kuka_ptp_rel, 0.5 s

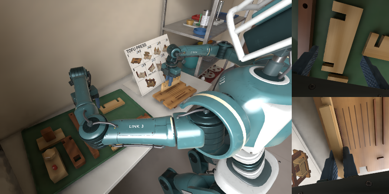R joints 85 25 -85 94 -94 93 -27, 468 -73 907, 0 0 -100, -100 -8 0, 11. L joints 72 51 -64 68 -104 97 17, 545 402 890, -1 -1 -100, 5 -100 1, 82. Torso joints 350. Base. Camera -54 525 1448, 59 -48 -64, -61 -79 3

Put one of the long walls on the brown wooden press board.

R: PTP_REL {A1 -0.33, A2 -0.14, A3 -0.27, A4 -0.17, A5 -0.32, A6 -0.29, A7 0.13}
R: GRIP(0.4)
L: PTP_REL {A1 0.00, A2 -0.17, A3 -0.26, A4 -0.78, A5 -0.55, A6 -0.23, A7 -0.61}
